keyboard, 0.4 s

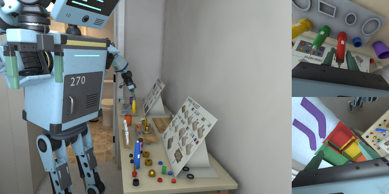R -269 85 511, 0 100 0, 46 0 89, 110. L -86 402 1735, 33 94 6, -18 0 98, 37. Base. Camera 1317, 1 22 98, 100 -4 0

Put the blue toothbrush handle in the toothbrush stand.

L> r20
